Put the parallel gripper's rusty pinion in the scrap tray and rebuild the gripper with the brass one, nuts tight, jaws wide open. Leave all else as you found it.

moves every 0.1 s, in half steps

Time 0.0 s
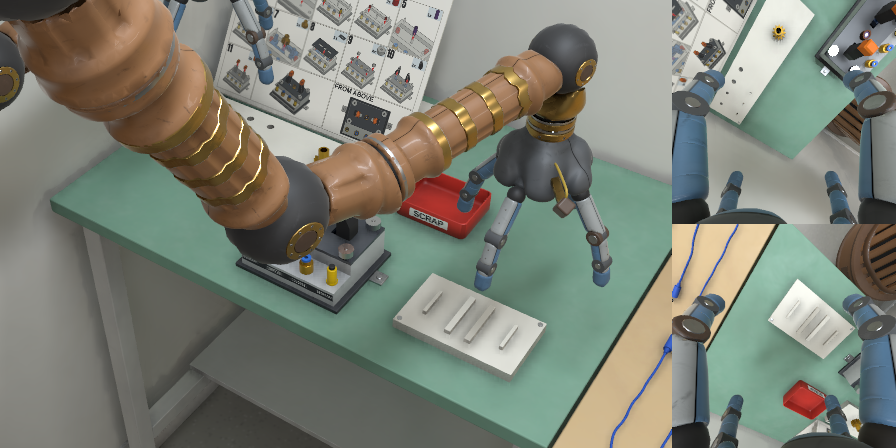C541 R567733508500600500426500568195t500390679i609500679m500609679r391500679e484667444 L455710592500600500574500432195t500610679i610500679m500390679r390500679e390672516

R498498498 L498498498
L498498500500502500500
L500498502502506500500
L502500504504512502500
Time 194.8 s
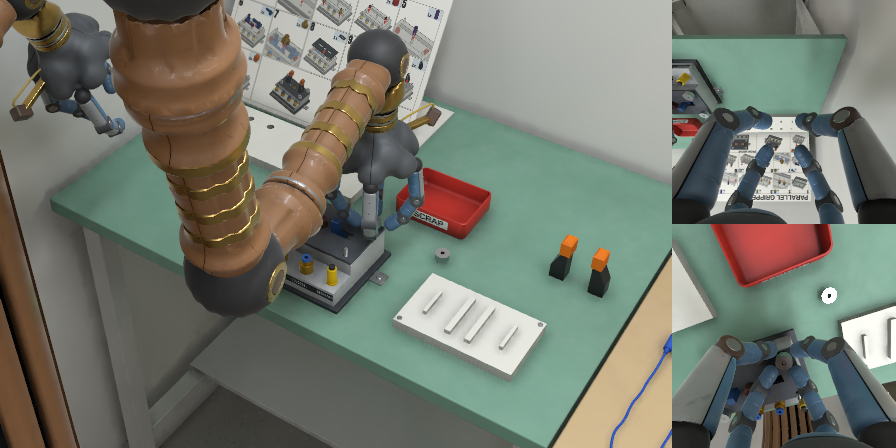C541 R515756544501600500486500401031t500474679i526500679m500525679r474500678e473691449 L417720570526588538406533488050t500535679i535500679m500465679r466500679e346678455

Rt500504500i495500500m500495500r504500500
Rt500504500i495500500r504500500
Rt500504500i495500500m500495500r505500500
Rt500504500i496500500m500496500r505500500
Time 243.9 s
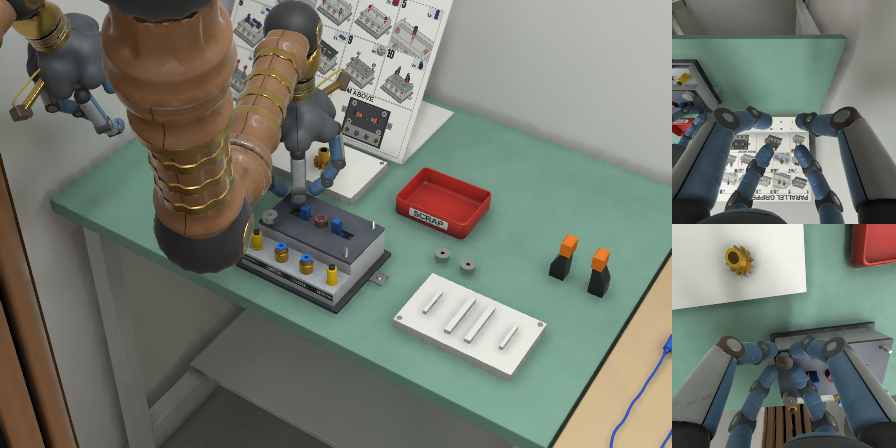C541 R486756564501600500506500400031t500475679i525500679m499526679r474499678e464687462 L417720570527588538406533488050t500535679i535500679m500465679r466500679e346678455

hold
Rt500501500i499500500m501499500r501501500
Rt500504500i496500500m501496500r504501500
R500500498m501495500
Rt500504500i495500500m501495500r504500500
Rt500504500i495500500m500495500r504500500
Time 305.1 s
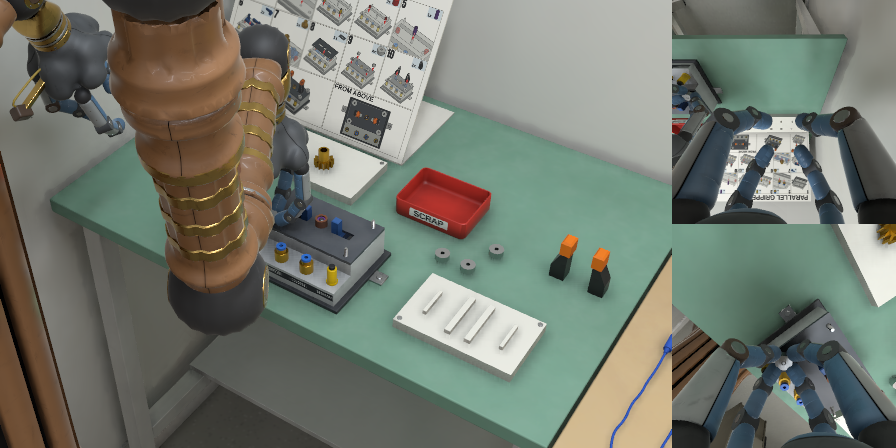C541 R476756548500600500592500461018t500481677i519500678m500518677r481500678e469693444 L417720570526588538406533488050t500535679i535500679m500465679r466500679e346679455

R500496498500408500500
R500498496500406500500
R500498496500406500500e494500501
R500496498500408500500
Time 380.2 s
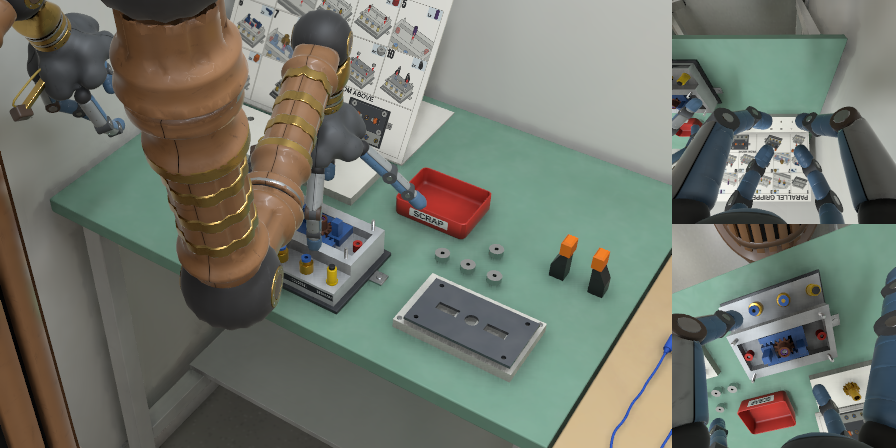C541 R496750546499600500515500599139t500417679i646500658m500576679r354500657e472692445 L417720570526588538406533488050t500535679i535500679m500465679r466500679e346679455

R500502498500522500500t500508500m500489500
R500502498500522500500t500508500m500488500
R500502498500522500500t500508500m500488500
R500502498500520500500t500508500m500488500
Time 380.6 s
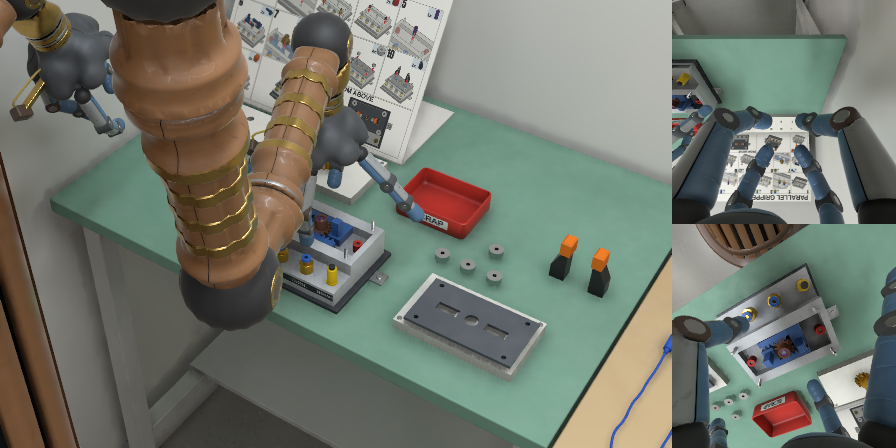C541 R496751546499600500531500595115t500427679i646500658m500562679r354500657e472692445 L417720570526588538406533488050t500535679i535500679m500465679r466500679e346679455

R500500498500516500500t500511500m500487500
R498500498500512500500t500512500m500487500
R498500498500508500500t500512500m500487500
Rt500513499m500487499
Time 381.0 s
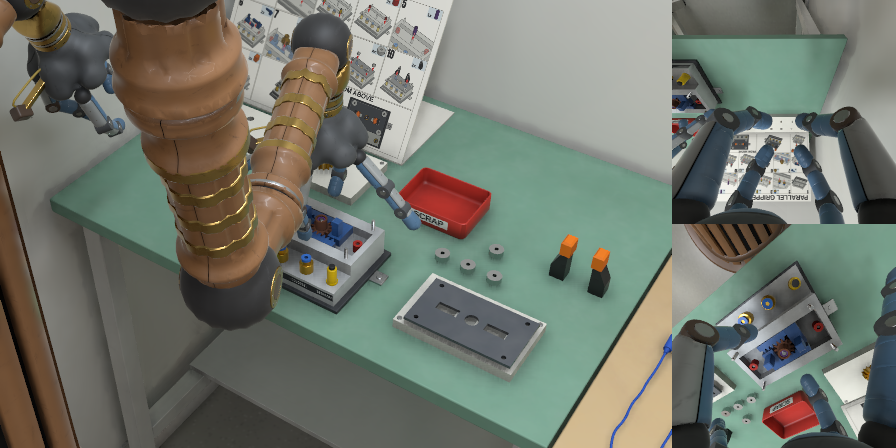C541 R496751546499600500540500592089t500440679i646500658m500549679r354500657e472692445 L417720570526588538406533488050t500535679i535500679m500465679r466500679e346679455

Rt500513499m500486499
Rt500513500m500487500
Rt500511500m500495500
Rt500511500m500495500
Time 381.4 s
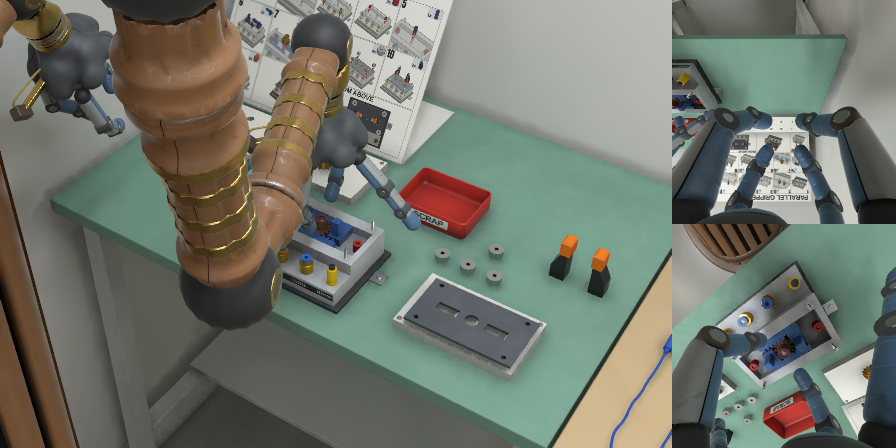C541 R496751546499600500541500591055t500458679i646500658m500533679r354500657e472692446 L417720570526588538406533488050t500535679i535500679m500465679r466500679e346679455

Rt500512500
Rt500502499m500494498r501500501
Rt500508496i497500503m500484493r505500504
R500500496t500504500i500501500m500500501r501500500
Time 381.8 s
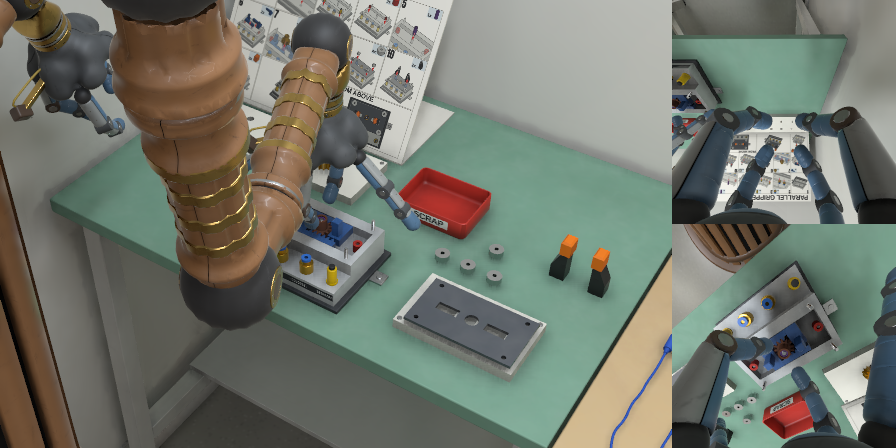C541 R496751546499600500541500591039t500467677i646500658m500526677r355500659e472692446 L417720570526588538406533488050t500535679i535500679m500465679r466500679e346679455

R500506496t500506499i499500501m500495498r501500501
R500510498t500511496i496500503m500487493r505500504
R500516498t500499502i501500499m500505502r498500498
R498518498t500496503
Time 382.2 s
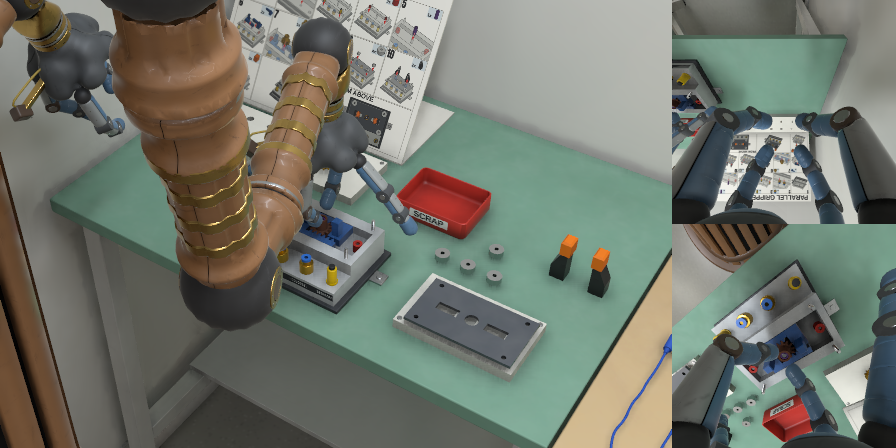C541 R496753546499600500541500591021t500476675i643500661m500517673r359500661e472692445 L417720570526588538406533488050t500535679i535500679m500465679r466500679e346679455

R498516498r495500496
R500512498
R500510498
R500506498m500501500
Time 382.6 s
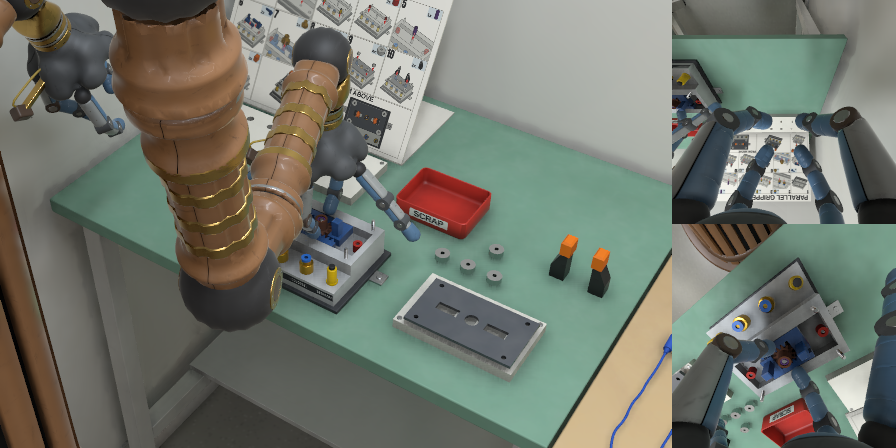C541 R496757546499600500541501591039t500470679i646500658m500529679r353500657e472692445 L417720570526588538406533488050t500535679i535500679m500465679r466500679e346679455

hold
hold
Rt500503500m500497500
Rt500509500m500491500
Rt500512500m500488500
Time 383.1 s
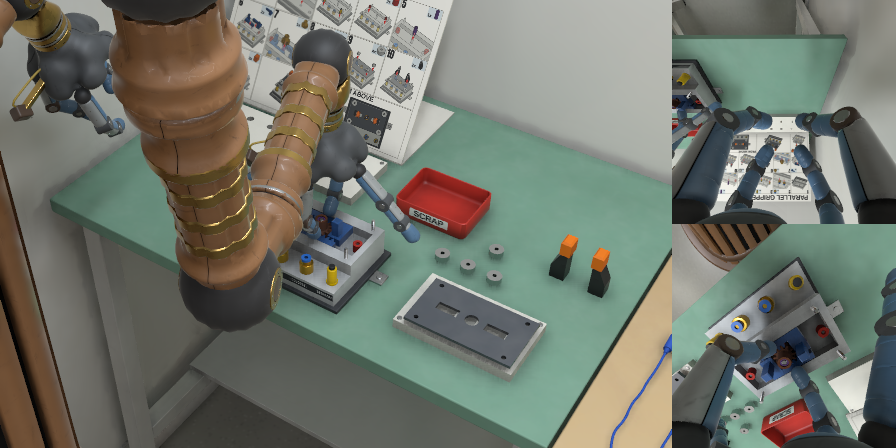C541 R496757546499600500541500591033t500474679i646500658m500527679r354500657e472692445 L417720570526588538406533488050t500535679i535500679m500465679r466500679e346679455

Rt500510500
Rt500505498i499500501m500493497r501500501
Rt500509495i495500504m500486493r504500504
Rt500513492i493500506m500481488r508500507
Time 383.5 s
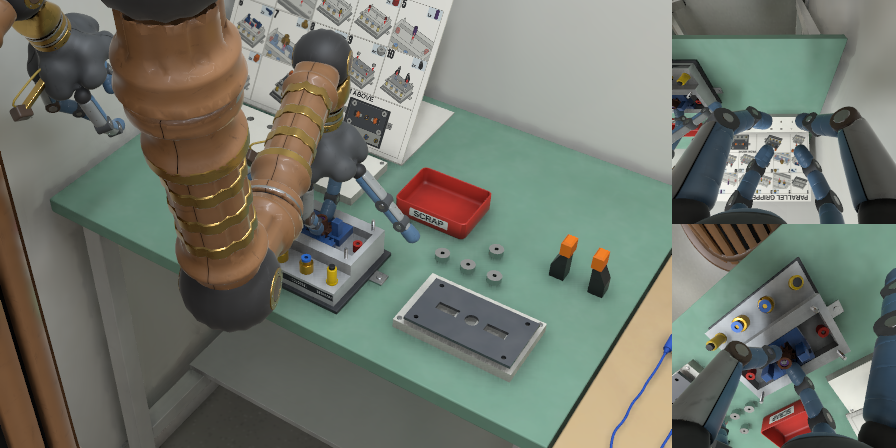C541 R496757546499600500541500591015t500483678i644500659m500517678r355500658e472692445 L417720570526588538406533488050t500535679i535500679m500465679r466500679e346679455

Ri492500506m500481489r509500507
Ri492500506r508500507
Rt500512493i492500506m500483490r508500506
Ri492500505r508500505
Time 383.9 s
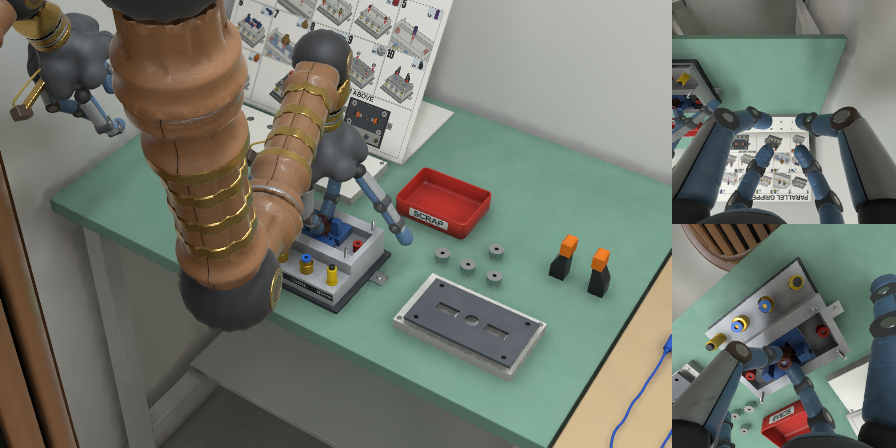C541 R496757546499600500541500591013t500483678i635500667m500516677r365500667e472692445 L417720570526588538406533488050t500535679i535500679m500465679r466500679e346679455

Ri492500505r508500505
Ri492500505r507500504
Ri492500505r508500504
Ri491500505r507500504
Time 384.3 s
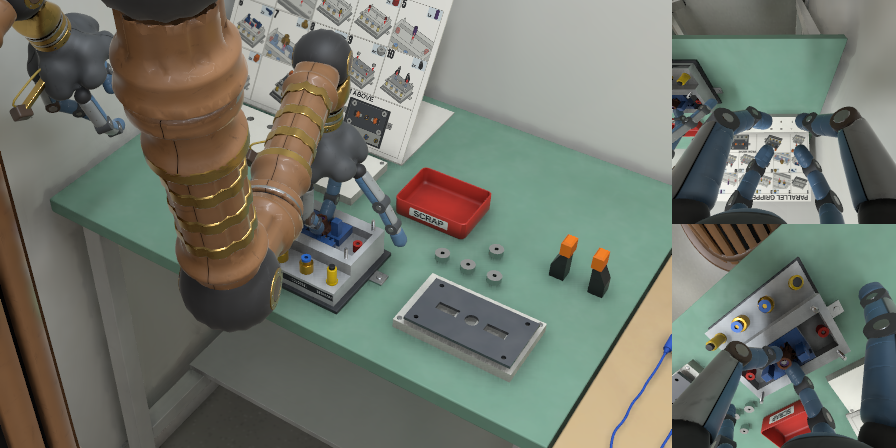C541 R496757546499600500541500591013t500483678i625500673m500516677r375500673e472692445 L417720570526588538406533488050t500535679i535500679m500465679r466500679e346679455

Rr507500503
Rr506500503
Ri497500501
R498498498502506500500
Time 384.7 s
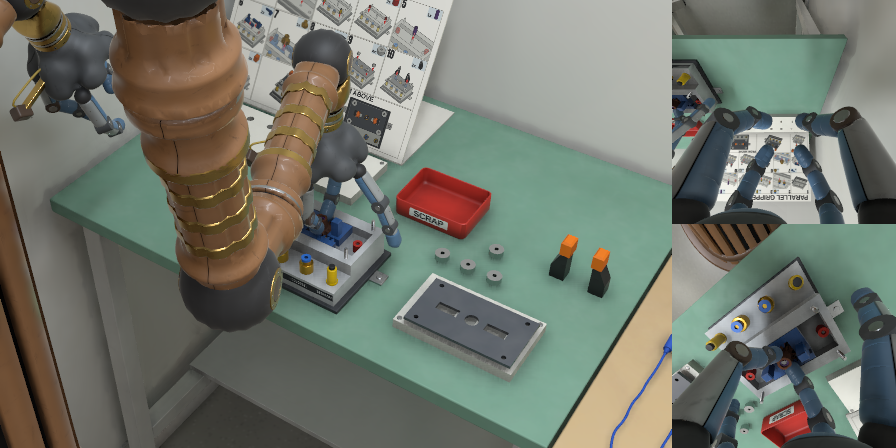C541 R496757546499600500541500591013t500484678i618500676m500516677r383500676e472692445 L417720570526588538406533488050t500535679i535500679m500465679r466500679e346679455

R498498498502514500500i497500501r502500501
R498498498500522500500
R500498498500528500500
R500498498500530500500
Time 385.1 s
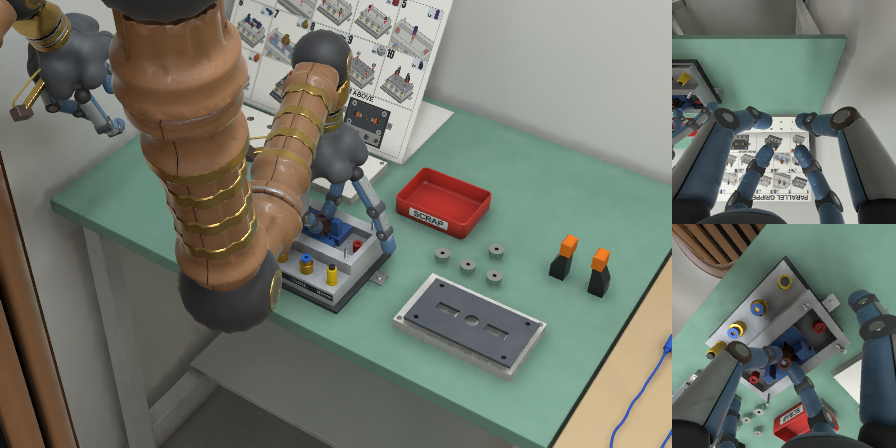C541 R496757546499600501555500584013t500484678i616500677m501516677r384500677e472693445 L417720570526588538406533488050t500535679i535500679m500465679r466500679e346679455

R498498498500528500500
R498498498500522500500
R498498498500516500500
R500498498500510500500m498483490
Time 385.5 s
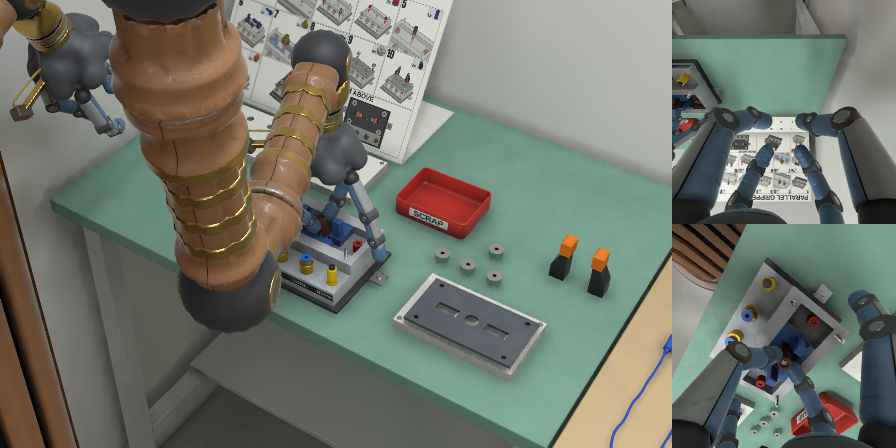C541 R496757546499600500569500573013t500484678i616500677m501516677r384500677e471693445 L417720570526588538406533488050t500535679i535500679m500465679r466500679e346679455

hold
hold
hold
R500496498
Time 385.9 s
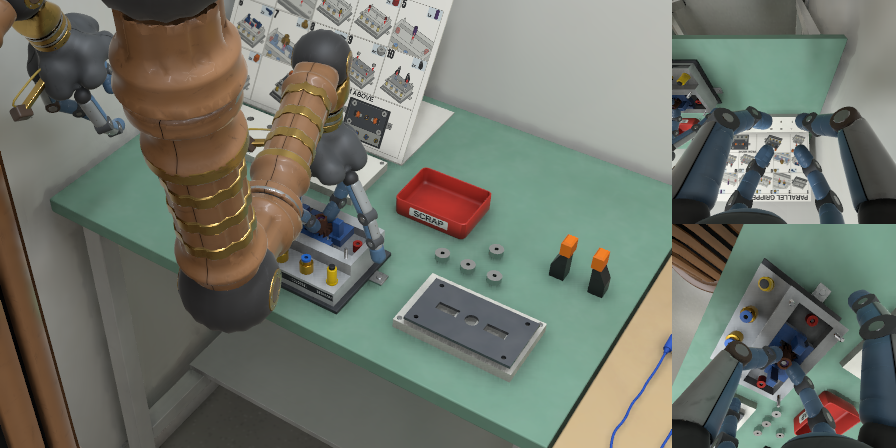C541 R496757546499600500570500572013t500484678i616500677m501516677r384500677e471693445 L417720570526588538406533488050t500535679i535500679m500465679r466500679e346679455

R500494498
R500494498
R498492498t500510494m498486492
R498490498t500506497m498493497r501500500
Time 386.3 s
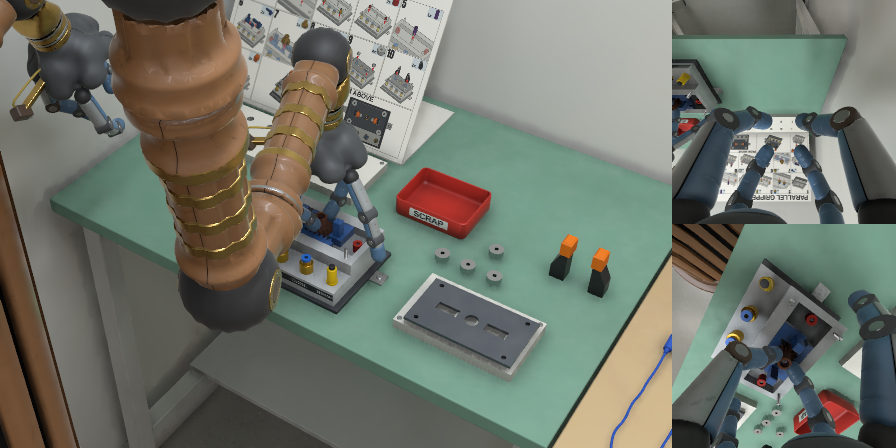C541 R496756546499600500570500572013t500484678i616500677m500516677r384500677e471693445 L417720570526588538406533488050t500535679i535500679m500465679r466500679e346679455

R500490498t500505498m498495498
R500490498
R500488498t500506497m499491495r499500500
R500488498t500508496m499488494
